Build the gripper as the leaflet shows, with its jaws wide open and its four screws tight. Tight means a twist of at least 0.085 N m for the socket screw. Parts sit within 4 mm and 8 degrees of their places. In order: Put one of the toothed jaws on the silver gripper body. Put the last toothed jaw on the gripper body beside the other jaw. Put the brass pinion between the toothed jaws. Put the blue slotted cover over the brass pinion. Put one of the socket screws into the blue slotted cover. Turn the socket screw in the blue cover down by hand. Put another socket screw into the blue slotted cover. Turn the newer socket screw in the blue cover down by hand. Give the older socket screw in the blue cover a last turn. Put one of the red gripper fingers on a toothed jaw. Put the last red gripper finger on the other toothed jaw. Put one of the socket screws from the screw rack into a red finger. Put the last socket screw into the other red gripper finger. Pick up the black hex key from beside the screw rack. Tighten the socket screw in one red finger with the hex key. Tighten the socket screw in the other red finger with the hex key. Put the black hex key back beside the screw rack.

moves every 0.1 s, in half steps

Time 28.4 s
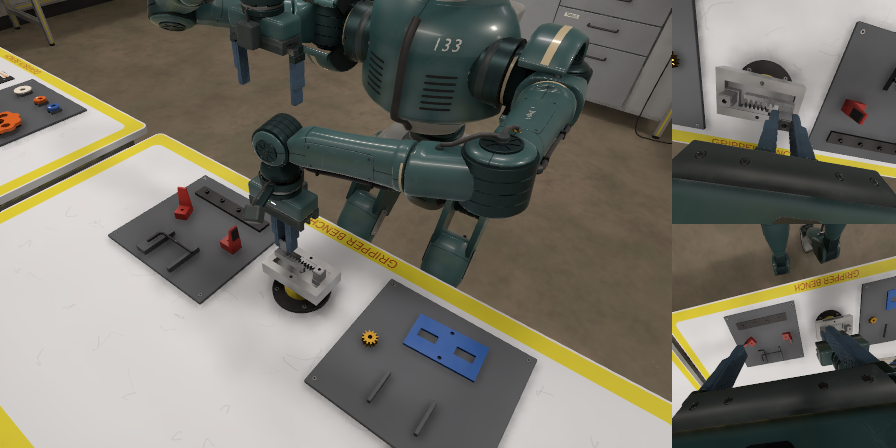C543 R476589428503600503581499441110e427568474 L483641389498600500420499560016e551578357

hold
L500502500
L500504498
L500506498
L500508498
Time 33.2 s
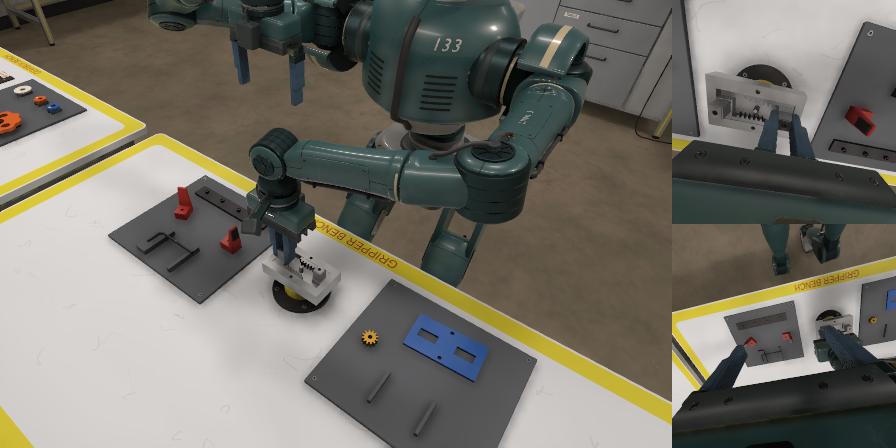C543 R476589428503600503581499441110e427568474 L482646388499600500420499560016e550581358

hold
hold
hold
hold
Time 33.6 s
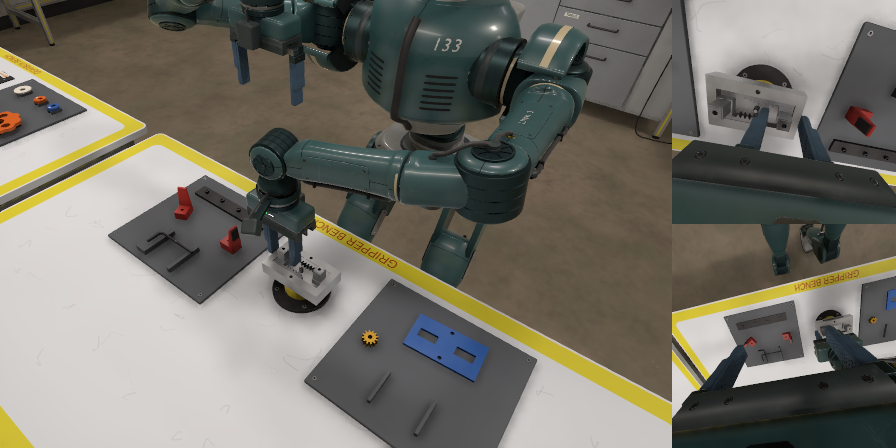C543 R476589428503600503581499441110e427568474 L482646388499600500420499560044e550581358

hold
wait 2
L498492500500502500500
L498482500
L502470498
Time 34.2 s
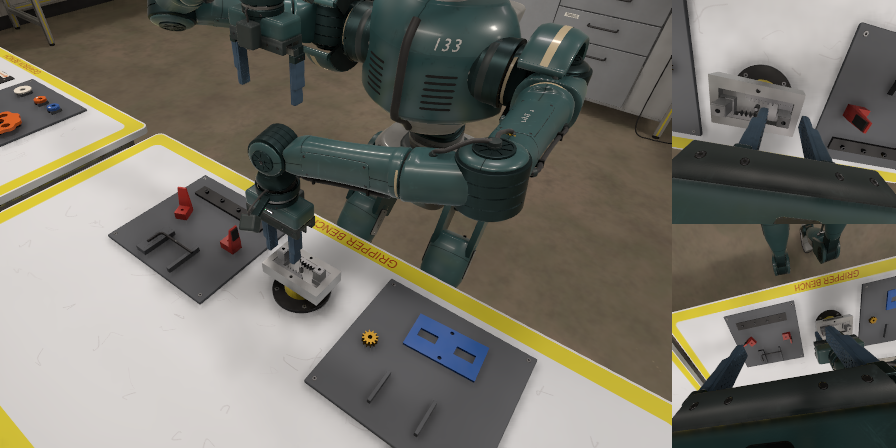C543 R476589428503600503581499441110e427568474 L482644388499600500421499561044e550580358

L507462493500498502500
L517460481500494502500
L528468472500490500500
L541480460500486498500
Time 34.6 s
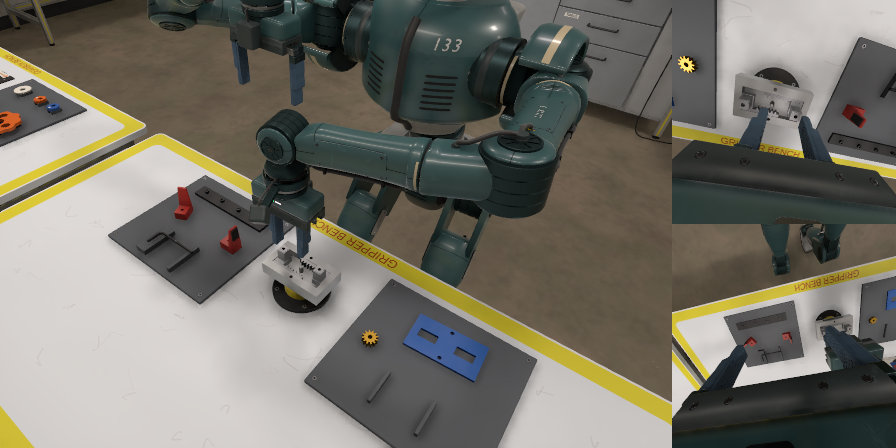C543 R476589428503600503581499441110e427568474 L486636384498600500417499556044e555576355

L550490452500484498500
L553496450500482500500
L552496452500480500500
L553498452500480500500
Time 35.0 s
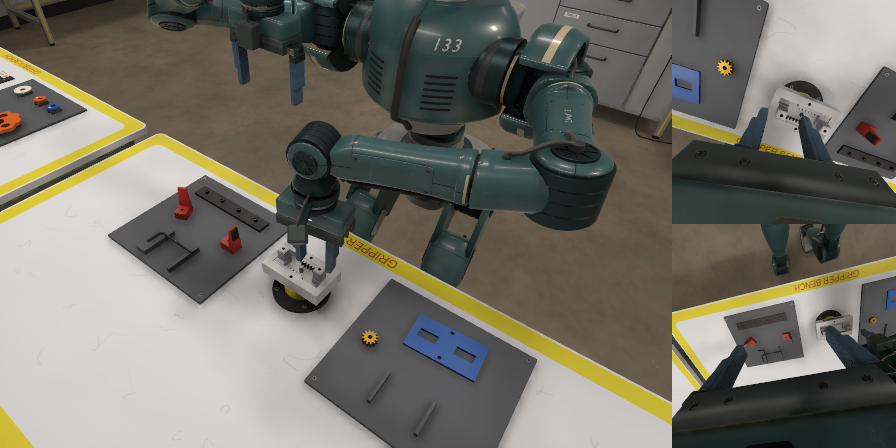C543 R476589428503600503581499441110e427568474 L496635374498600500411499546044e568575349

L555502451500482500500
L555506449500482500500
L553510452500482498500
L552518454500484498500
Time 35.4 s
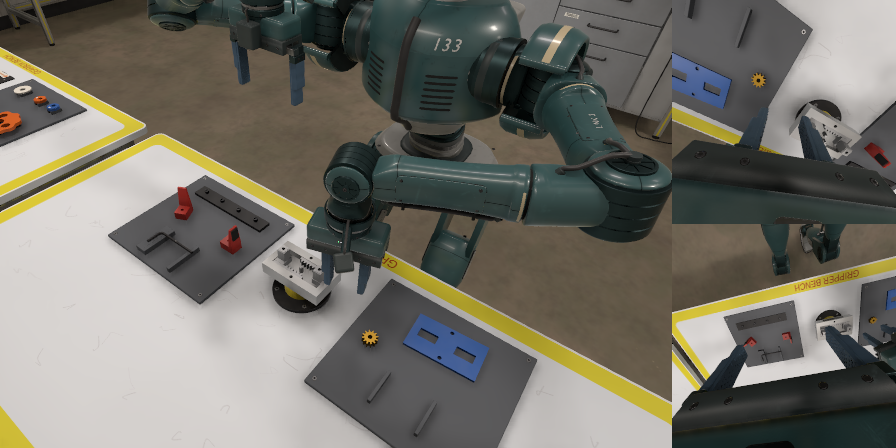C543 R476589428503600503581499441110e427568474 L510636363499600499405499532044e582575346

L548526456500486500500
L541540462500488500500
L534552471500490498500e532516497
L523556478500492498500
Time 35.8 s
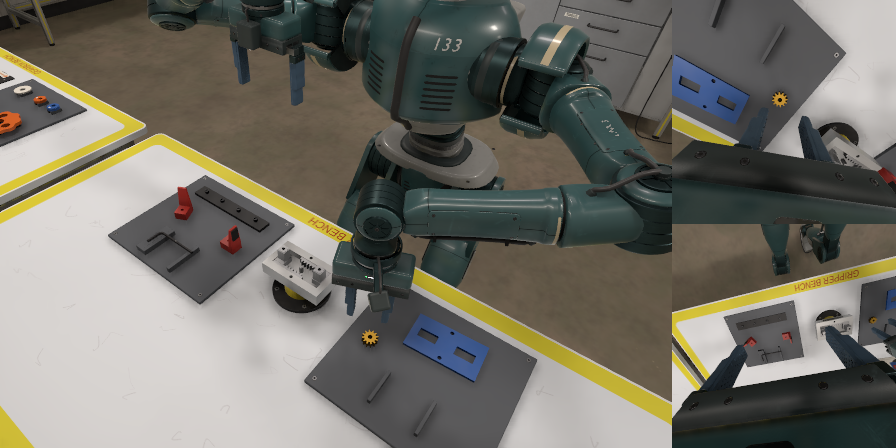C543 R476589428503600503581499441110e427567474 L518646355499600499403499524044e592579345

L514552486500494500500
L507538493
L502522498
L498510500
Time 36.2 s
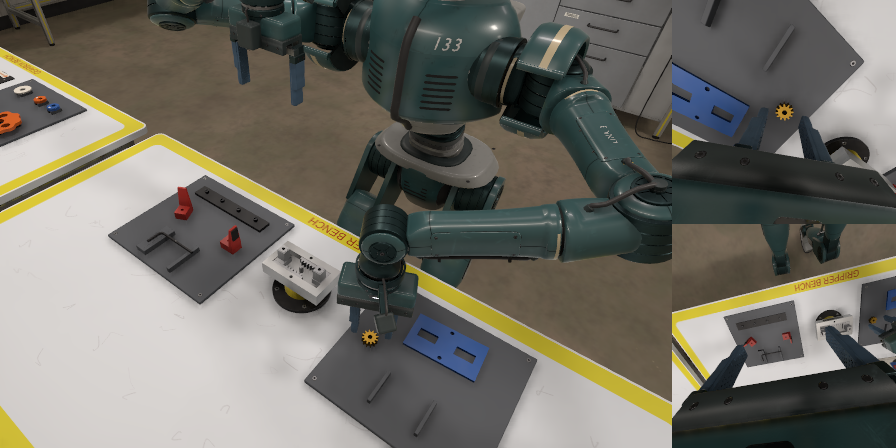C543 R476589428503600503581499441110e427567474 L519653354499600499402499522044e593582345

hold
L500500500
hold
L500500500
L500504500
L498510500
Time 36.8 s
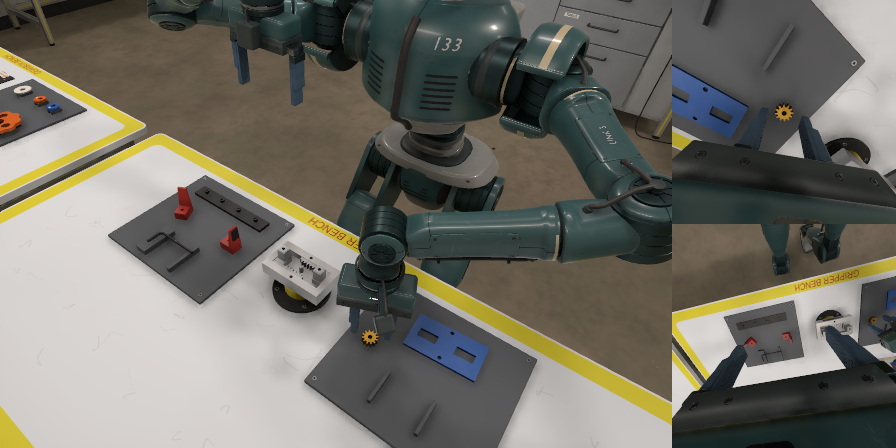C543 R476589428503600503581499441110e427567474 L519654354499600499402499522044e593583345

L498520500
L500526500
L500520500
L498512502
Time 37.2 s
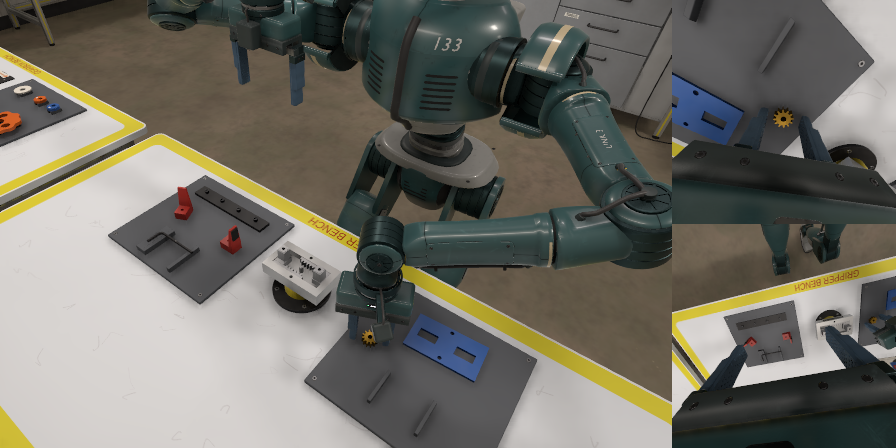C543 R476589428503600503581499441110e427567474 L519658354499600499402499522044e592585345

L498506502
hold
hold
L500500500500500500460
L500500500500500500460
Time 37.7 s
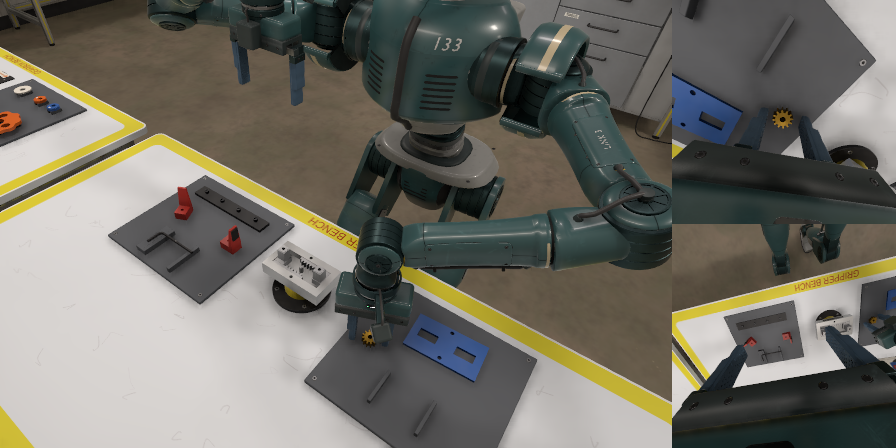C543 R476589428503600503581499441110e427567474 L519659354499600499402499522044e592585345

L500500500500500500460
L500500500500500500465
hold
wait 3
L502492498
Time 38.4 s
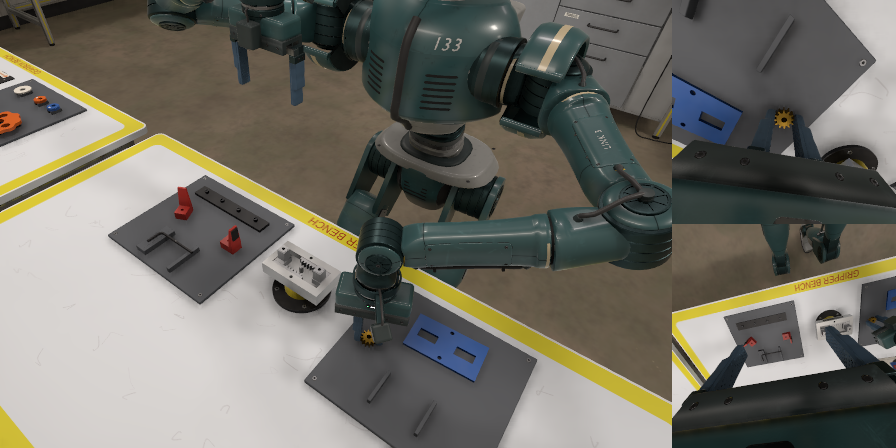C543 R476589428503600503581499441110e427567474 L519659354499600499402499522026e592585345

L502480498
L500464500
L496452503
L489444508500502500500
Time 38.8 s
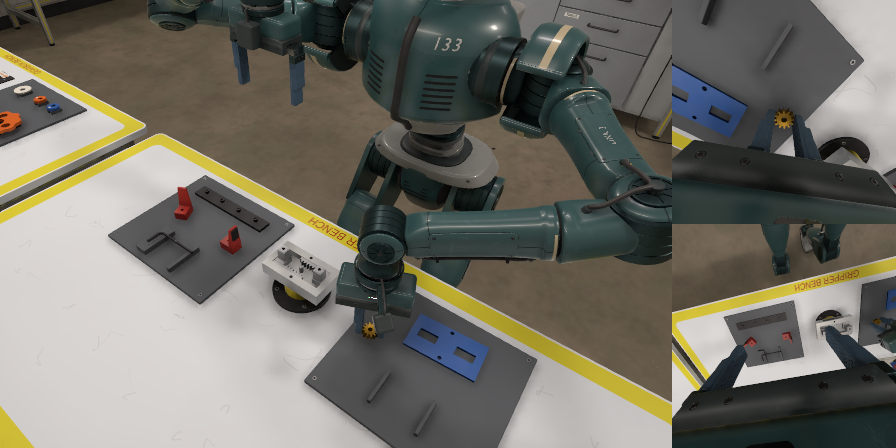C543 R476589428503600503581499441110e427567474 L519653354499600499402499522026e592582345

L482442517
L472444526500506500500
L465448534500508500500e462470504
L459456540500508500500
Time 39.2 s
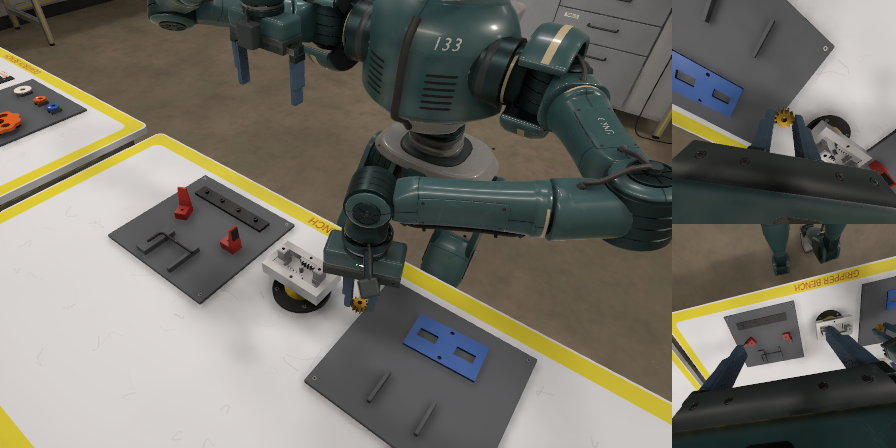C543 R476589428503600503581499441110e427567474 L513640359499600499403499526026e587577345

L456464545500508500500
L453478549502508500500
L450488548500508500500
L449496552500508500500
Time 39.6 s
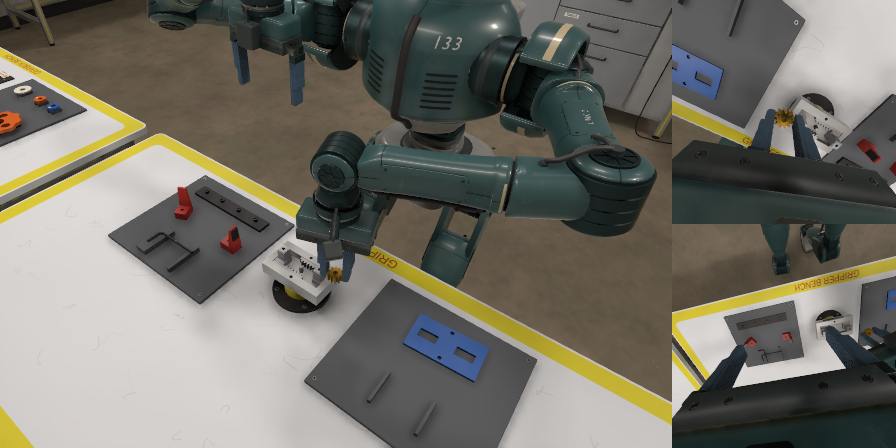C543 R476589428503600503581499441110e427567474 L503634369499600500405499532026e575574347

L447502554500508500500
L451514550500506502500
L458524541500504502500
L468534531
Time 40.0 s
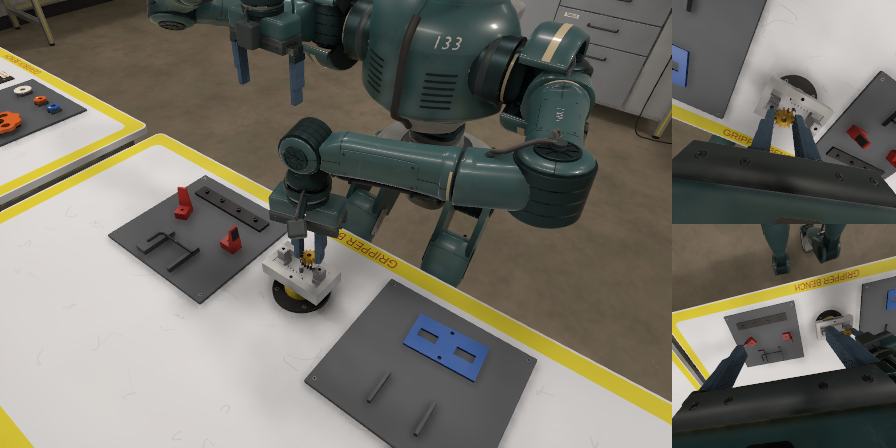C543 R476589428503600503581499441110e427567474 L493636379499600500407499535026e563576351

L479540521500502500500
L489534510
L496522503
L500510498
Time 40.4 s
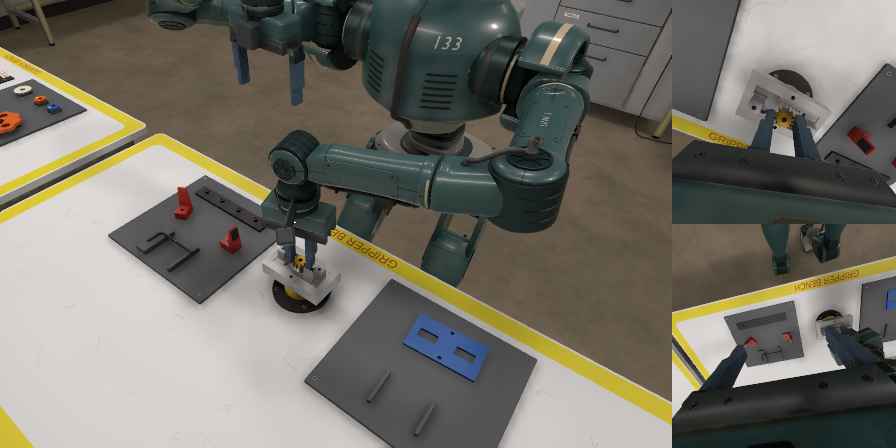C543 R476589428503600503581499441110e427567474 L489644382499600500407499537026e559579353

hold
hold
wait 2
L502502500
L502504500
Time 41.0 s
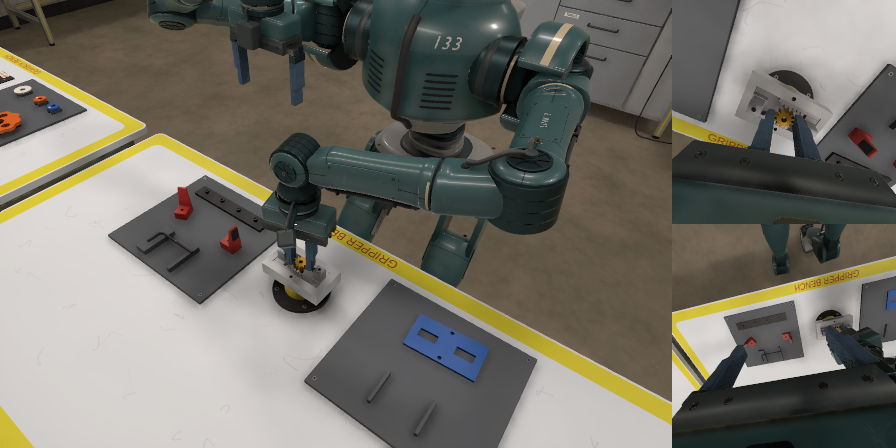C543 R476589428503600503581499441110e427567474 L490644382499600500407499537026e559580353

L502504500
L502502500
L502504500
hold
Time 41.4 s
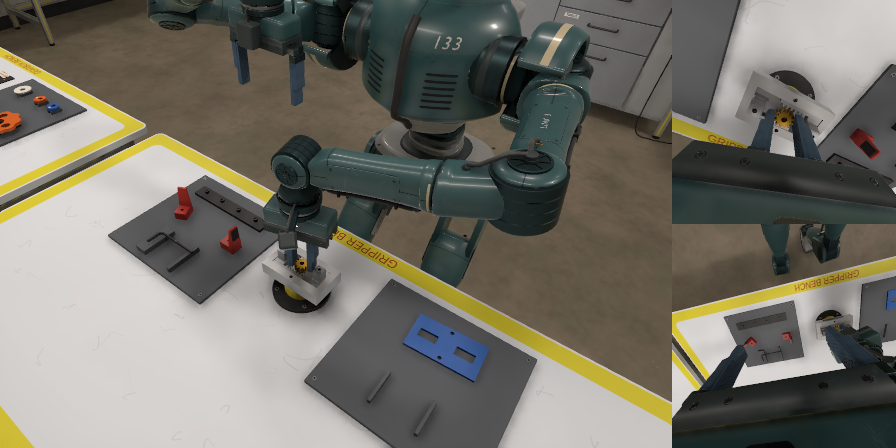C543 R476589428503600503581499441110e427567474 L490645382499600500407499537026e559580353

hold
hold
L500502500
L498502500
L498504500
hold
L500500500
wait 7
L498500502
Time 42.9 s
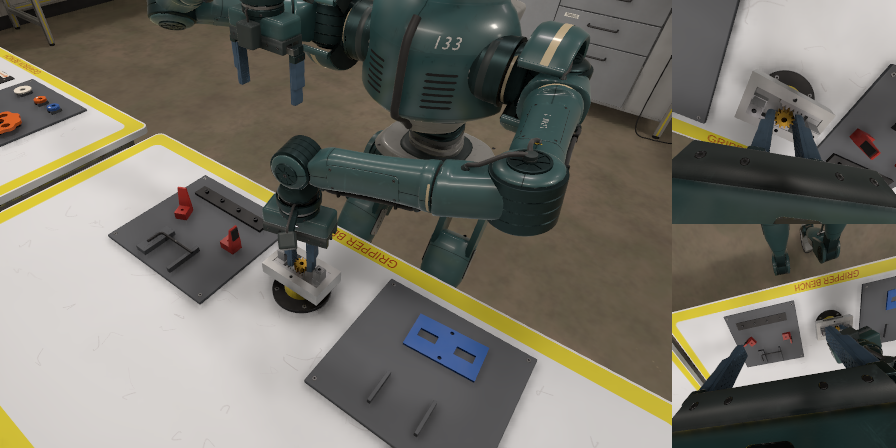C543 R476589428503600503581499441110e427567474 L490645382499600500407499537026e559580353

hold
L500502502
hold
hold
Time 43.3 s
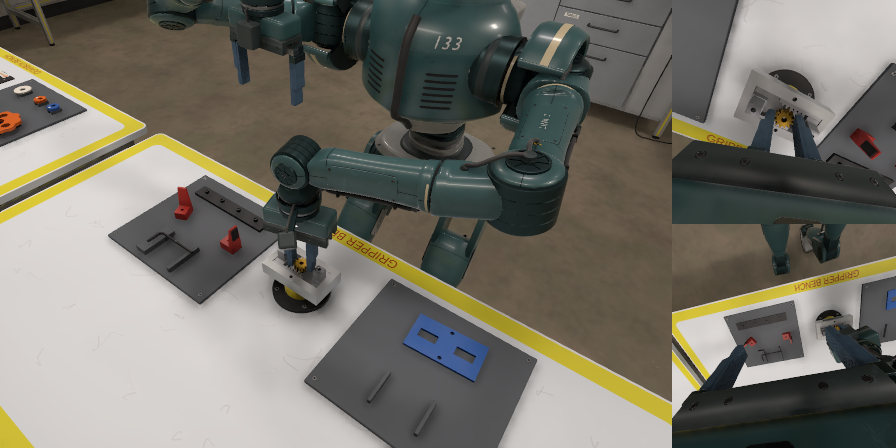C543 R476589428503600503581499441110e427567474 L490646383499600500407499537026e559580353

hold
hold
L500502498
L500504498
L500502498
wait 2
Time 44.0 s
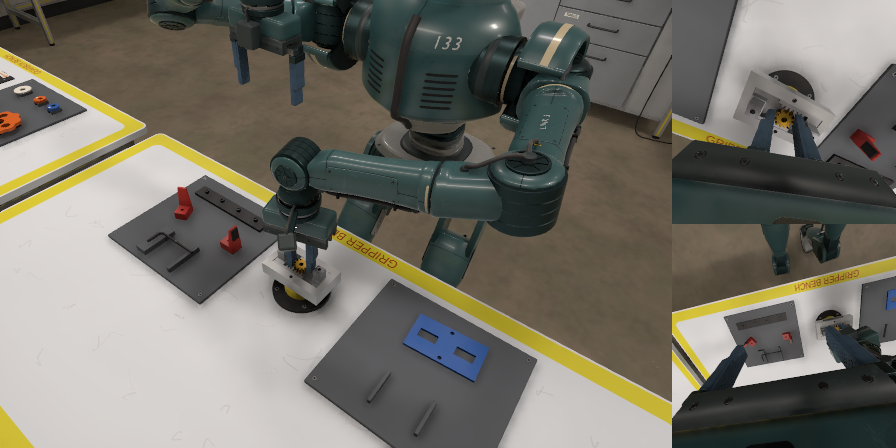C543 R476589428503600503581499441110e427567474 L490646382499600500407499537026e559581353

L500500498
L500502498
hold
L502504500
hold
L500504500
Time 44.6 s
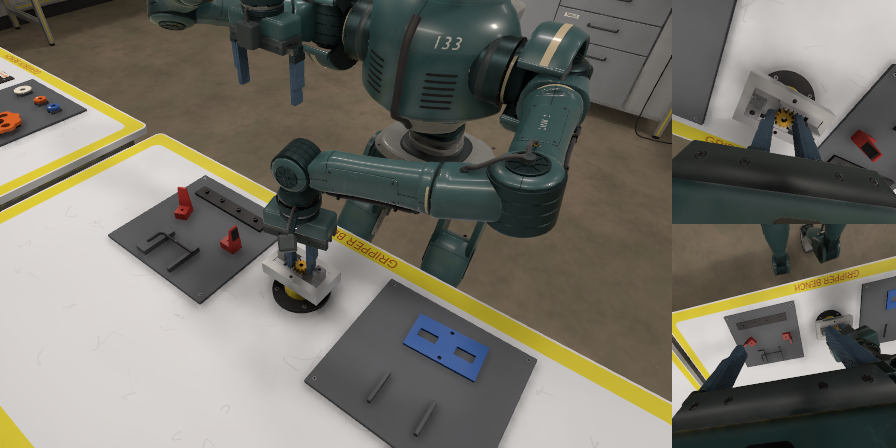C543 R476589428503600503581499441110e427567474 L490647382498600500407499537026e559581353

hold
hold
L502504500
hold
L500500500
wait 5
L500500500500500500515
L500500500500500500506
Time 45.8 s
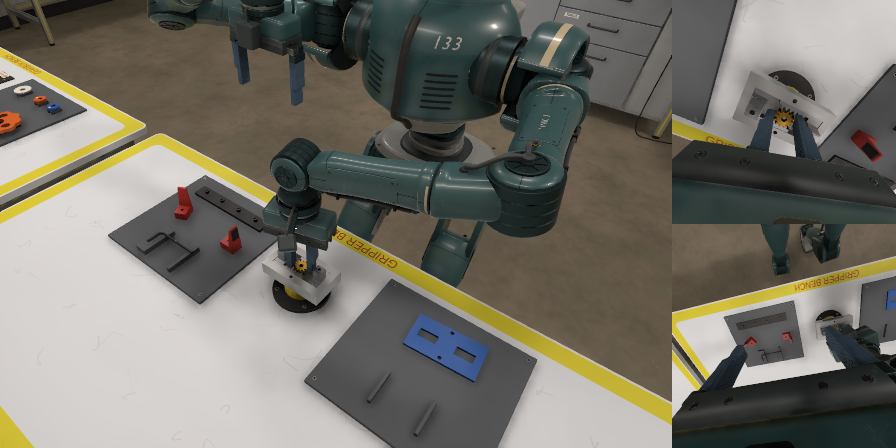C543 R476589428503600503581499441110e427567474 L490647382499600500407499537031e559581353

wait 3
L502498500
hold
L500500500
hold
hold
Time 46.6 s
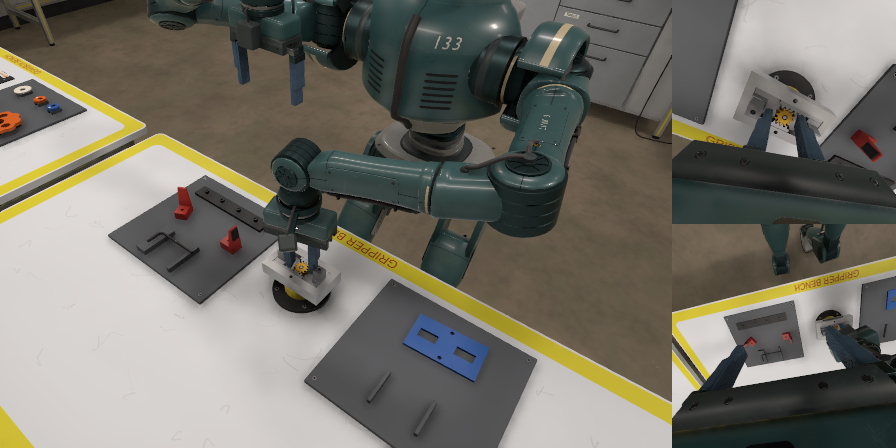C543 R476589428503600503581499441110e427567474 L490646382499600500407499537032e559581353

hold
L500492502
L500480502
L500468502
L500462502
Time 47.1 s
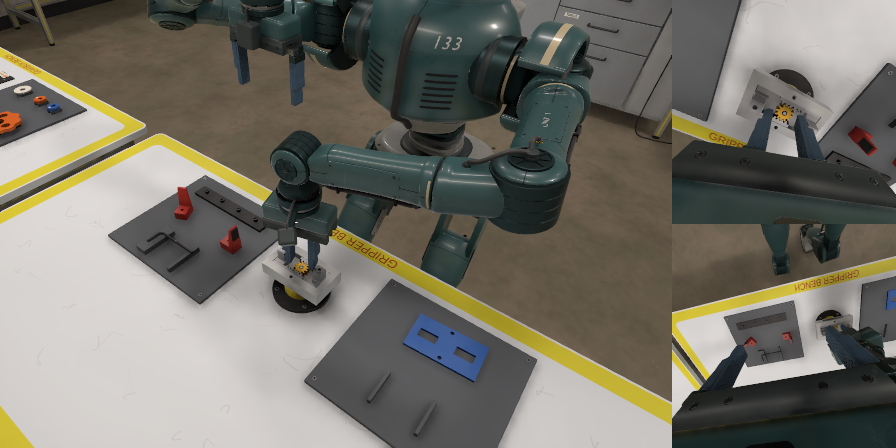C543 R476589428503600503581499441110e427567474 L490643383499600500407499537032e559579353

L500468500
L500480500
L500490500
hold
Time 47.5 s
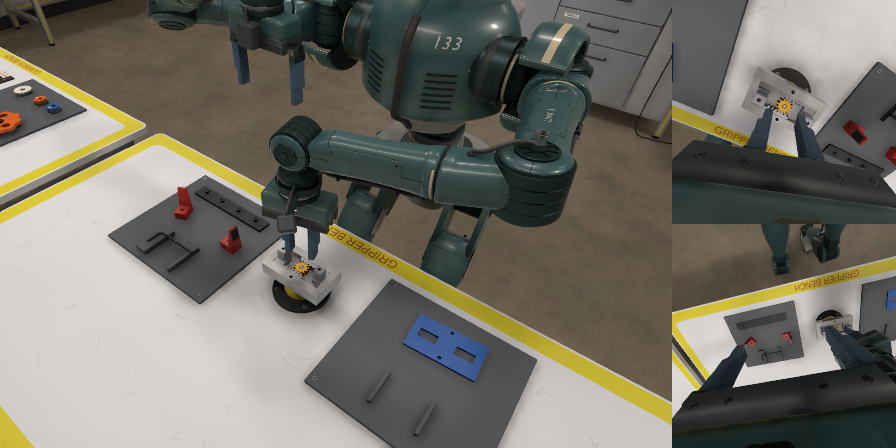C543 R476589428503600503581499441110e427567474 L490638383499600500407499537032e560577353

hold
hold
L504500497500498500540
L509502495500494500540
L519502489500486500540
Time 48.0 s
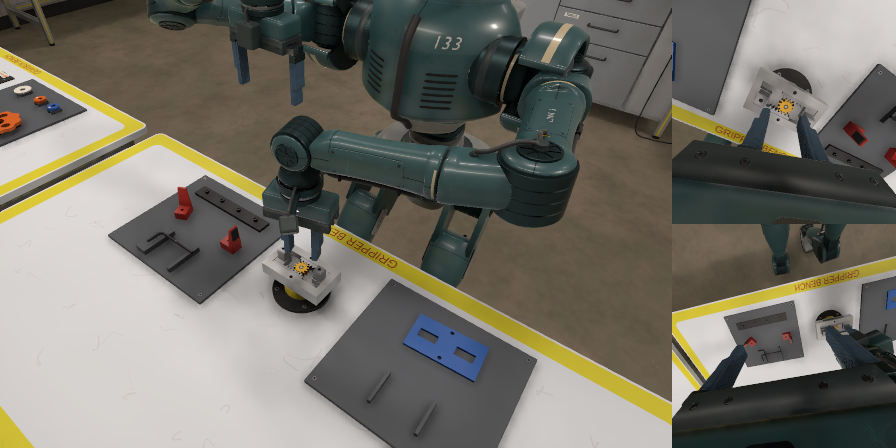C543 R476589428503600503581499441110e427567474 L491638382499600500406499535043e561576352

L528502484500478500540
L533500479500474500536
L537498476500472500500
L539498476500470500500
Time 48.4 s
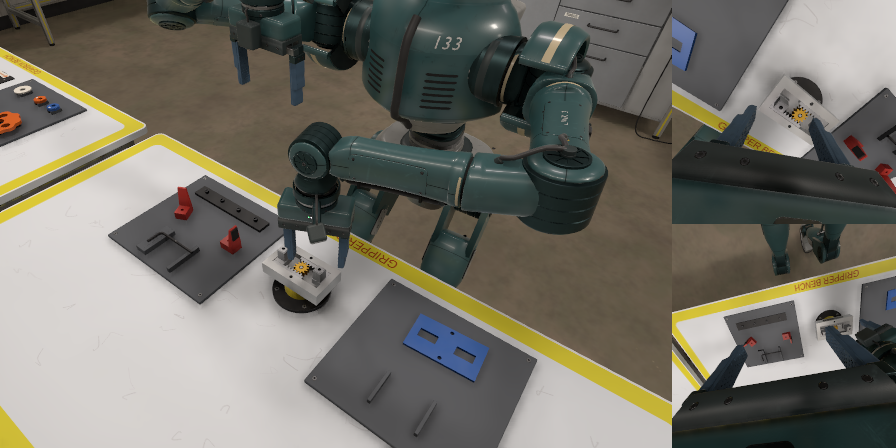C543 R476589428503600503581499441110e427567474 L497638378499600499401499517079e568576349

L539498478500468500500
L539496478500470500500
L541496476500470498500
L543496477500470498500
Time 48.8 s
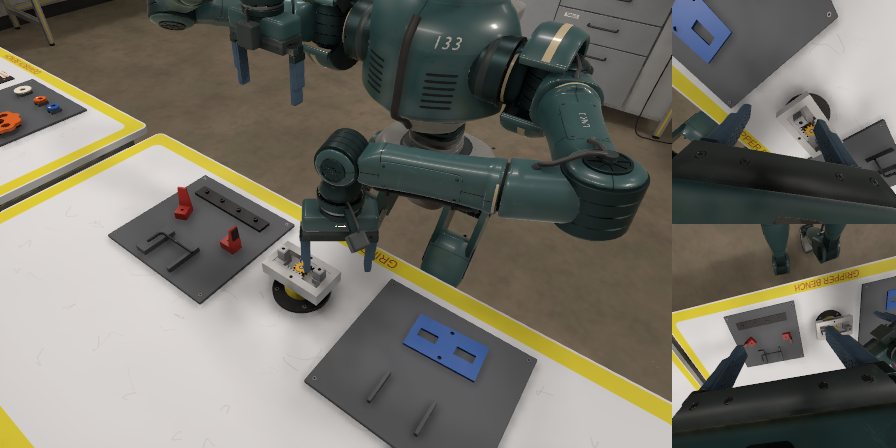C543 R476589428503600503581499441110e427567474 L506637373499600499400499494088e577576347

L543498479500470500500
L541498480500470500500
L541496480500470500500
L541498478500470500500
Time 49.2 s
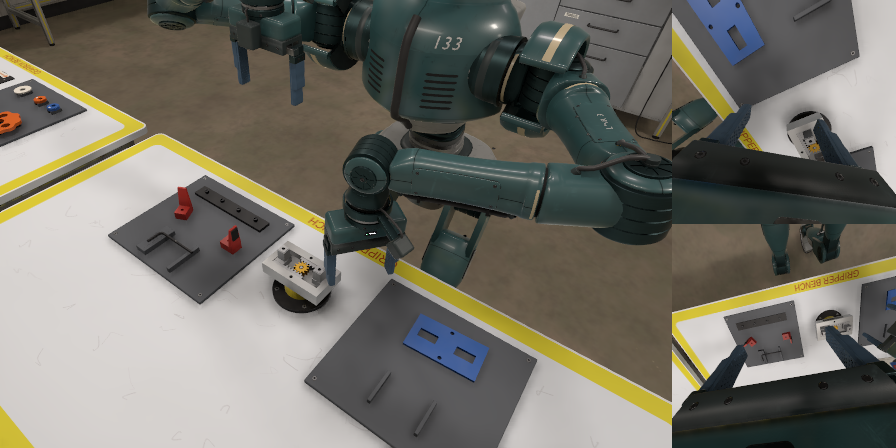C543 R476589428503600503581499441110e427567474 L515636368499600499404499471088e588576345

L543500475500470500500
L547506473502468498500e550496499
L550512470502468498500
L552518472500470500500
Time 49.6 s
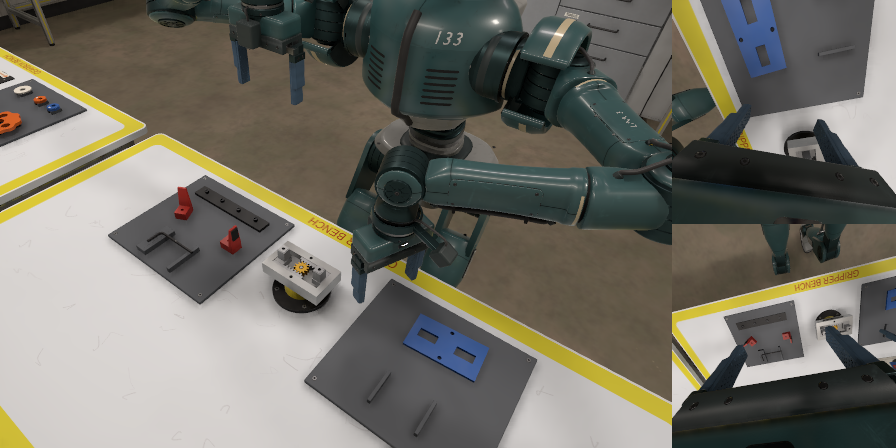C543 R476588428503600502581499441110e426566474 L525637362500600499414499450088e599575345

L555520474500470500500
L554518472500470500500
L556520471500470498500
L558520471500470498500
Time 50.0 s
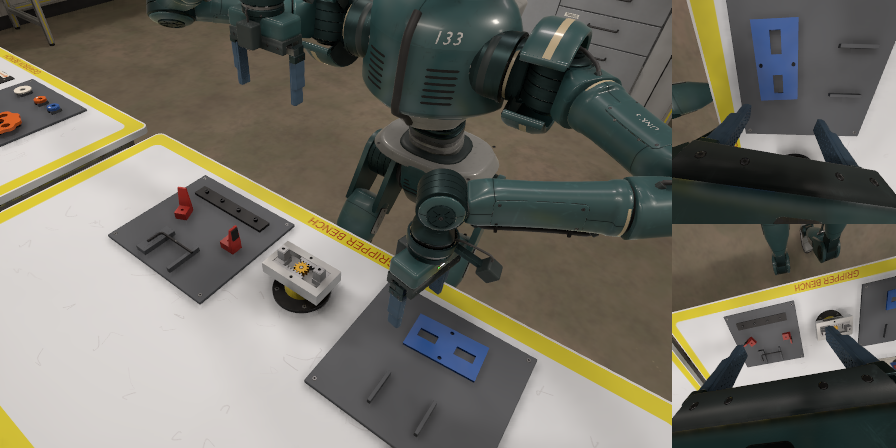C543 R476589428503600503581499441110e426566474 L537642356500600499427499432088e612578347

L558520471500470500500
L551524476500474500500
L544530481500478500500
L529536488500484500500
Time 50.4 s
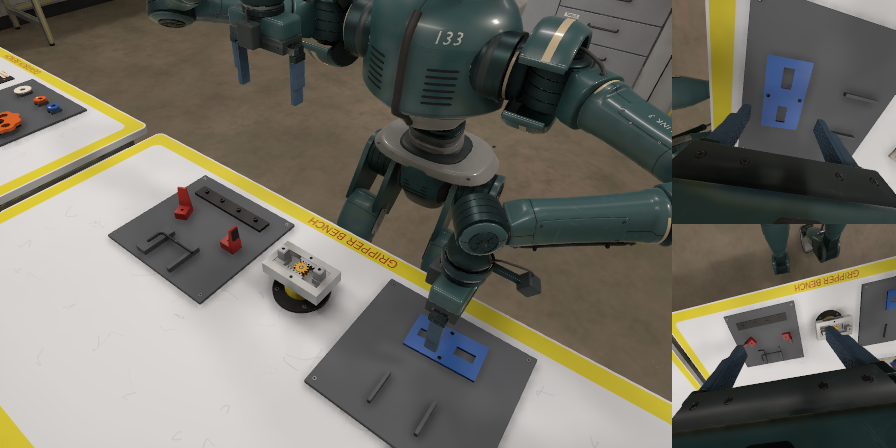C543 R476589428503600503581499441110e426566474 L548647351500600499442499418088e624580351

L517540493500490500500
L508532497
L502522500
L500510500
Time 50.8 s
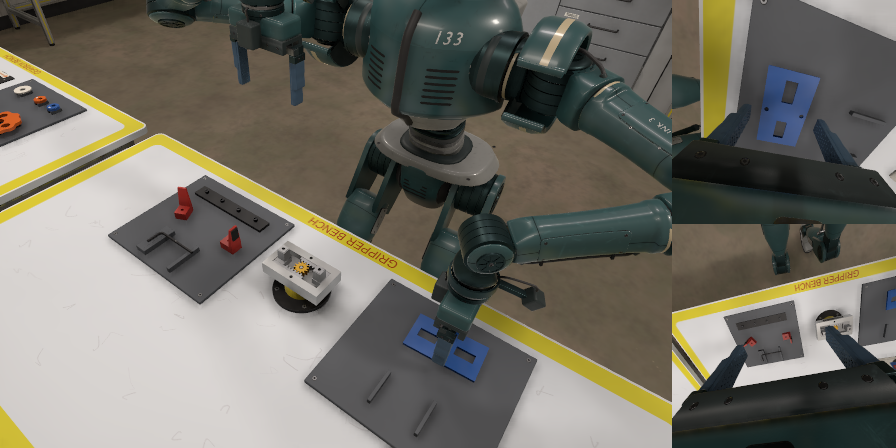C543 R476589428503600503581499441110e426566474 L551654350500600499446499416088e625582352

hold
hold
hold
L498502500
L496508501
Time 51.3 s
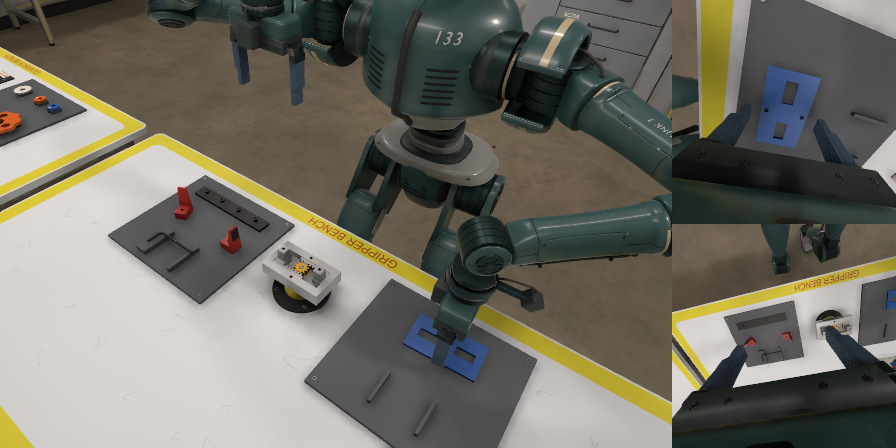C543 R476589428503600503581499441110e426566474 L550655350500600499446499416088e625582352

L496512501
L496512501498500500500
L496512501
L498512502
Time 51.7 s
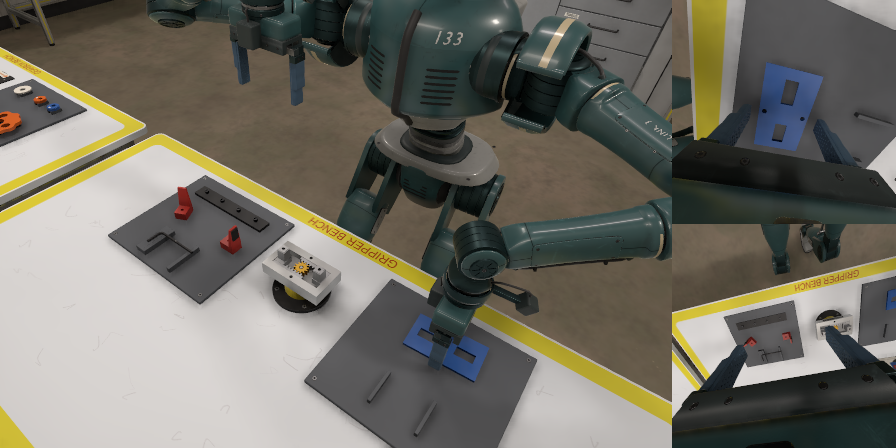C543 R476589428503600503581499441110e426566474 L550657350500600498446499416088e624583351

L500512500
L498512500
L498512500500502500500
hold
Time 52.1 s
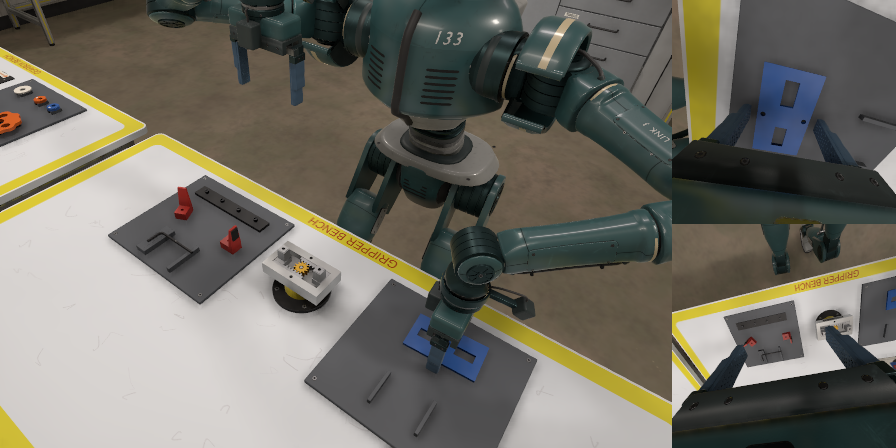C543 R476589428503600503581499441110e426566474 L549660350500600498445499416088e623584351

L500502500
L498502500
hold
L500500500
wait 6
L502498500500498500500
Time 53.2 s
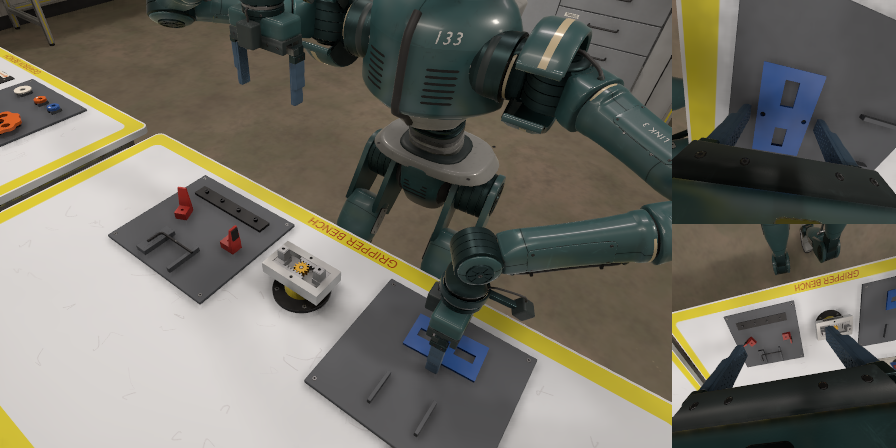C543 R476589428503600503581499441110e426566474 L549660350500600498445499416088e623584351

hold
hold
hold
L500500500500500500460
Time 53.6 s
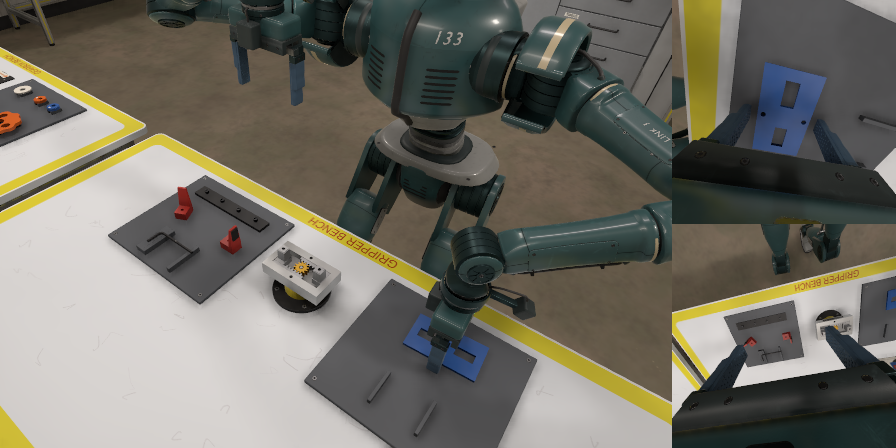C543 R476589428503600503581499441110e426566474 L549660350500600498446499416088e623584351

L500500500500500500460
L500500500500500500460
L500500500500500500460
L500500500500500500490
L500500500500500500490
L500500500500500500490
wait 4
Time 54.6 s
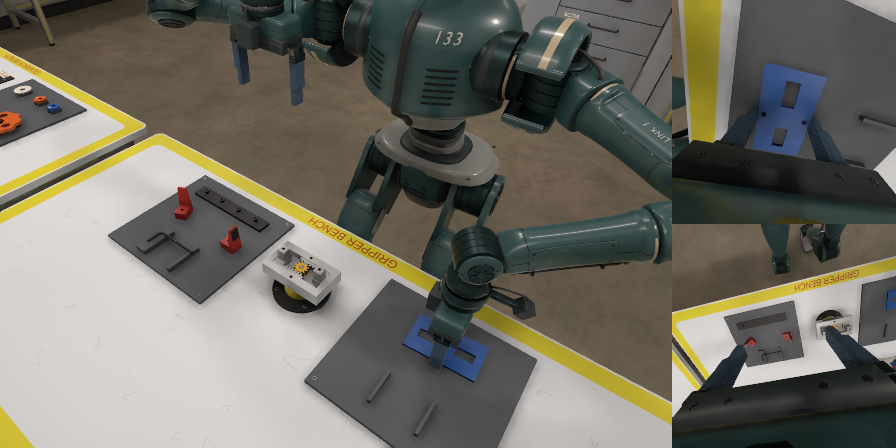C543 R476589428503600503581499441110e426566474 L549660350500600498446499416069e623584351

L500492500
L498484498
L496468499
L494456501
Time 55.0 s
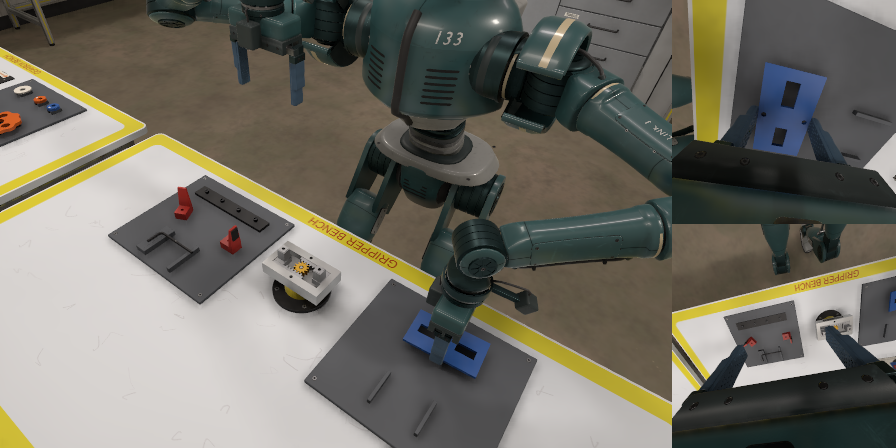C543 R476589428503600503581499441110e426566474 L549655350500600498446498416069e623583351

L487446506500502500500
L479444509
L471446512500504498500
L466450515500506498500
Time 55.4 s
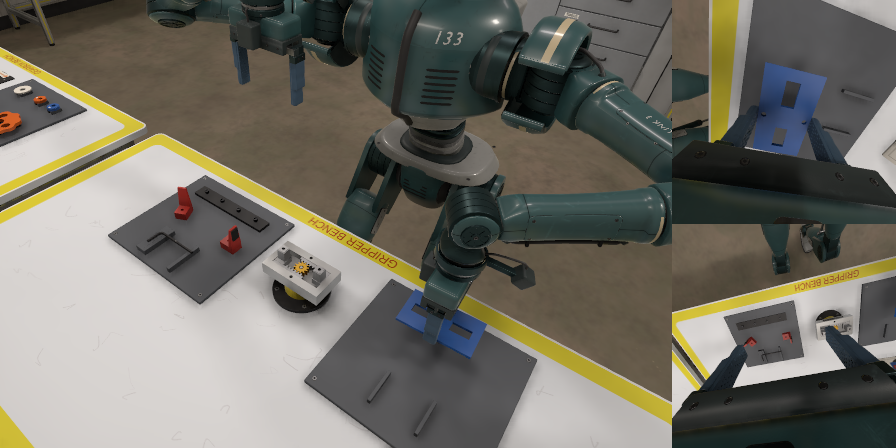C543 R476589428503600503581499441110e426566474 L545645352500600498444499417069e621580350

L460452518500506500500
L459454520500506500500
L457462521
L455472521500502500500e452482489
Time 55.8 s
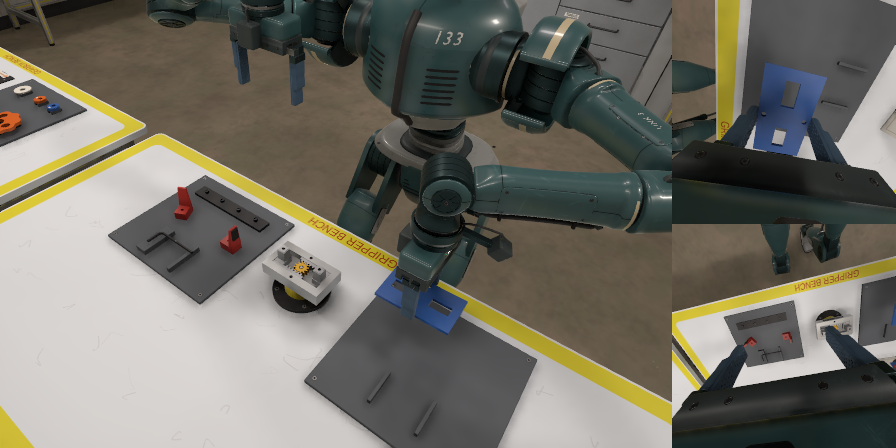C543 R476589428503600503581499441110e426566474 L535634356501600498441499419069e612577347

L449482526500502502500
L446490528
L444496529
L444498529
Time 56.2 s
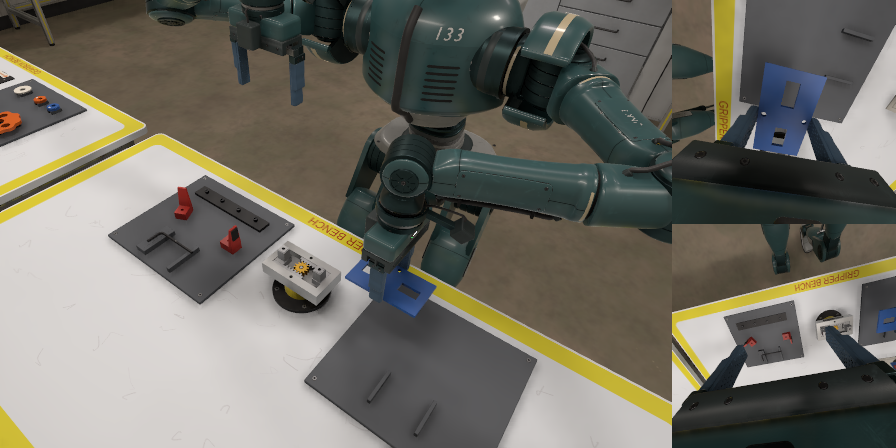C543 R476589428503600503581499441110e426566474 L523632362500600498441499420069e599575345

L444500529
L442500529
L442500529
L440502531e433494510
